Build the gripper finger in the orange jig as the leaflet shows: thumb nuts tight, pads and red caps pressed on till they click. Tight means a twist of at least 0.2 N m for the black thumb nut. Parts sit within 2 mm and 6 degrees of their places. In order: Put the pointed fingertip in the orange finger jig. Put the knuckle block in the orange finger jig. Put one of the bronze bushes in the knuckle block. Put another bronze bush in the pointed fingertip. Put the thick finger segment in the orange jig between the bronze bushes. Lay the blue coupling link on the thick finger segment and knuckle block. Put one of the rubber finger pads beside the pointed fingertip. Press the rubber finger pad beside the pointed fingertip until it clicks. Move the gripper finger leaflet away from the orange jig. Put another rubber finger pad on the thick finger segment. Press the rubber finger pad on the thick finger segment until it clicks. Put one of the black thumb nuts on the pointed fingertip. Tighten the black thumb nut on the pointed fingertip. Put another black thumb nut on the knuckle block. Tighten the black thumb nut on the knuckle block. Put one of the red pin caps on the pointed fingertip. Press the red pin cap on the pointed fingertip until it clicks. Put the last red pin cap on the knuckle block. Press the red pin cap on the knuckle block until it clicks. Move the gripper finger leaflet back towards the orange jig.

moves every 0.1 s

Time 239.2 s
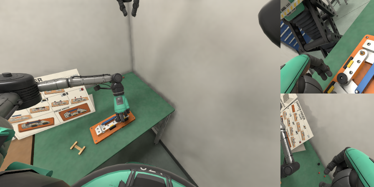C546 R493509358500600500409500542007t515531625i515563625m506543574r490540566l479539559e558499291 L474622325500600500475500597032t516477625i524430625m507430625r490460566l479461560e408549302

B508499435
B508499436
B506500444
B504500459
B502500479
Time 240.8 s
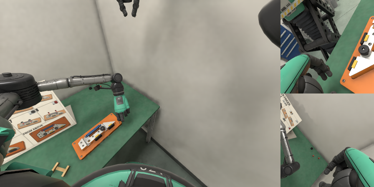C547 R493509358500600500409500542007t515531625i515563625m506543574r490540566l479539559e559500290 L474622325500600500475500597032t516477625i524430625m507430625r490460566l479461560e409549304

R500513500e501513502 L500499500e496509500
R500515501e502516502 Le495511501
R500515501e502517503 Le495511501
R500519500e504520503 Le495513501
R500520499e504521504 Le495514501
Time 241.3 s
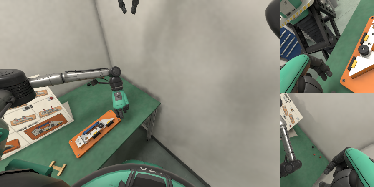C547 R493509357500600500409500542007t515531625i515563625m506543574r490540566l479539559e560500290 L473614324500600500475500597032t516477625i524430625m507430625r490460566l479461560e406546302

R501521500e505522504 Le495516502
R501521500e505522504 Le495516502
R500521500e505522505 Le495516502
R500520500e505521505 Le496515502
R500518499e505519504 Le496514502
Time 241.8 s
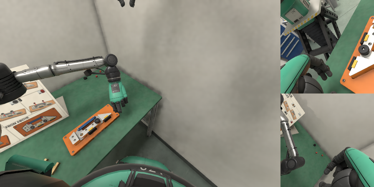C550 R492508353500600500409500542007t515531625i515563625m506543574r490540566l479539559e562498288 L473601320500600500475500597032t516477625i524430625m507430625r490460566l479461560e403541299

R500516499e505517504 L500500499e497513502
R500513499e504514503 L500501499e498511502
R500508499e503509502 Le499508502
R500507498e502507502
hold
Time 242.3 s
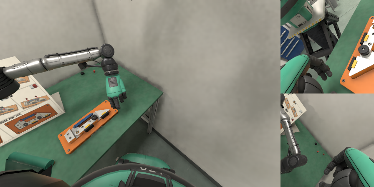C551 R492506350500600500409500542007t515531625i515563625m506543574r490540566l479539559e564497287 L472594317500600500475500597032t516477625i524430625m507430625r490460566l479461560e401539297

R500500499
hold
hold
hold
L497501503500496500500
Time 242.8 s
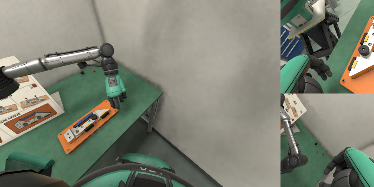C551 R492506349500600500409500542007t515531625i515563625m506543574r490540566l479539559e564497287 L472593317500600500475500597032t516477625i524430625m507430625r490460566l479461560e401539297

L493501507500491500500
L488501511500486500500
L484500514500482500500t499501500i500499500m500499500
L481500518500477500500
L478500520500473500500m500499500
